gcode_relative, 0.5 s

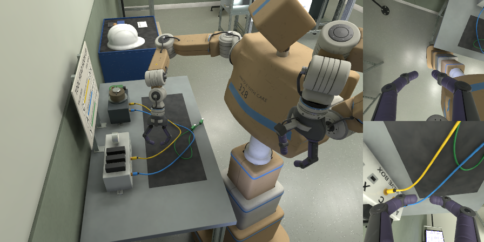R 421 -213 100, 23 35 -91, -84 54 -1, 22, tips 0 -20 130, 0 19 130. L 256 318 473, 0 0 -100, 0 -100 0, 27, tips 0 25 145, 0 -19 145. Base. Camera 696 582 975, -34 -67 -66, -89 46 -1

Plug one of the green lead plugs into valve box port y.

T1 G91 G1 X-51.7 Y-32.4 Z0.6 A0.0 B-0.3 C34.6 S22.8
T2 G91 G1 X0.1 Y-0.4 Z0.0 A0.0 B0.0 C0.0 S36.0
